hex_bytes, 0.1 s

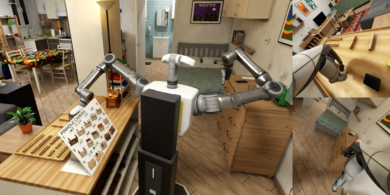R 609 481 1351, 0 100 0, 49 0 87, 104, tips 9 -10 133, 25 112 135, 7 113 135, -11 113 131. L -527 758 1166, 0 100 0, 78 0 63, 22, tips 14 -24 134, 17 -77 135, 7 -47 80, -11 -44 71. Base. Camera 808, 0 42 91, 100 0 0

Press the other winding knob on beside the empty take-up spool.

800800800800800800000800800800800800800800800800800800800800800800800800800DD5800800800800800800800800800800800800800800800
